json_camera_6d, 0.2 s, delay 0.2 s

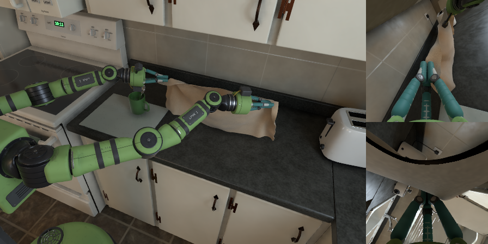R 328 -67 916, 98 3 19, -4 -94 33, 4. L -75 -184 1038, 99 7 13, 4 75 -66, 3. Camera 774, 2 -75 -66
{"right": {"position": [0.328, -0.067, 0.916], "rotation": [-0.185, 0.334, 0.924, -0.036, -0.942, 0.333], "gripper": 0.004}, "left": {"position": [-0.075, -0.184, 1.038], "rotation": [0.141, -0.653, -0.744, 0.036, 0.755, -0.655], "gripper": 0.003}}

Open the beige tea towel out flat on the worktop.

{"right": {"position": [0.328, -0.067, 0.916], "rotation": [-0.185, 0.333, 0.925, -0.036, -0.943, 0.332], "gripper": 0.000}, "left": {"position": [-0.075, -0.185, 1.038], "rotation": [0.140, -0.653, -0.744, 0.035, 0.754, -0.655], "gripper": 0.000}}
